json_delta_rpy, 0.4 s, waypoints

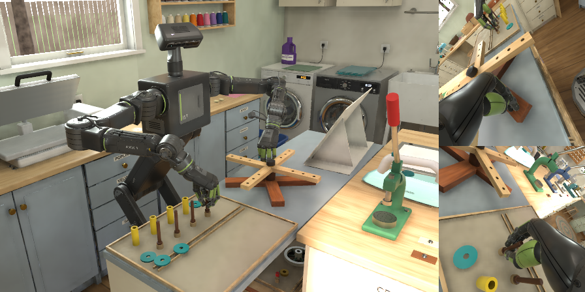R 441 -366 55, -1 0 -100, 84 55 0, 3, tips 15 38 124, 23 57 125, 6 53 125, -10 41 61, -21 41 55. L 412 68 30, 2 -1 -100, -17 99 -1, 0, tips 15 -70 110, 19 -35 118, 5 -40 119, -12 -49 120, -28 -53 110. Base. Camera 1088 -1209 663, -54 76 -36, 82 57 -2

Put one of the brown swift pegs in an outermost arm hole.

{"right": {"position": {"x": -0.2, "y": 0.2, "z": 14.6}, "grip": 0.00, "thumb": {"thumb_x": 0.0, "thumb_y": 2.0, "thumb_z": -0.5}, "index": {"index_x": -0.4, "index_y": -1.7, "index_z": -0.6}, "middle": {"middle_x": -0.1, "middle_y": -1.8, "middle_z": -1.0}, "ring": {"ring_x": 0.0, "ring_y": 0.1, "ring_z": 0.5}, "little": {"little_x": 0.1, "little_y": 0.0, "little_z": -0.1}}, "left": {"position": {"x": -1.1, "y": 2.8, "z": -6.6}, "rotation": {"roll": 0.3, "pitch": 0.9, "yaw": 0.2}, "thumb": {"thumb_x": 4.9, "thumb_y": -6.4, "thumb_z": -4.3}, "index": {"index_x": -0.7, "index_y": 6.1, "index_z": -3.9}, "middle": {"middle_x": 0.2, "middle_y": 0.5, "middle_z": -0.6}, "ring": {"ring_x": -0.5, "ring_y": -3.1, "ring_z": 1.9}, "little": {"little_x": 0.1, "little_y": -0.8, "little_z": 0.0}}}
